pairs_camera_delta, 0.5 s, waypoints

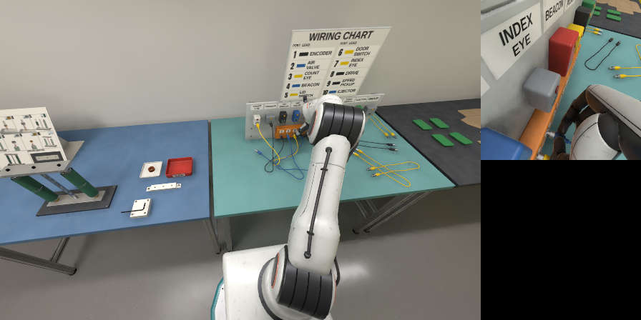R 367 -137 1057, -33 34 88, 94 11 31, 0, tips 25 51 155, 26 79 157, 9 64 89, -14 61 79, -31 60 72. Base. Head -8 49. Camera 1594, 0 -66 -75

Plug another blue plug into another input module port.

position x=-5 y=+2 z=+3 rotation rx=+0.5 ry=+1.4 rz=+1.7 grip=+9 thumb thumb_x=+0 thumb_y=-5 thumb_z=+0 index index_x=-1 index_y=+10 index_z=-1 middle middle_x=+0 middle_y=-2 middle_z=+8 ring ring_x=+0 ring_y=-2 ring_z=+6 little little_x=+0 little_y=-2 little_z=+3 | base forward=+0 left=+0 turn_left=+0.0 | head pan=+0.1 tilt=+0.0
